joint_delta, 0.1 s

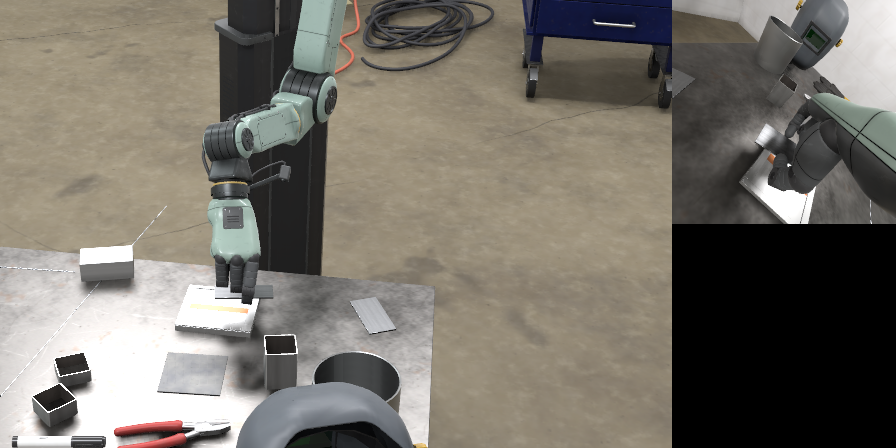R joints 62 14 91 20 -71 -30, 425 -474 53, 4 -1 -100, 84 -55 4, 20, tips 23 29 129, 23 82 130, 8 54 76, -14 52 68. Torso joints 755. Camera 1717 -1392 1164, -65 56 -52, 63 77 4

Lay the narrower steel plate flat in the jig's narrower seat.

R517517456469542548485t500505498i501495498m500499501r500500500
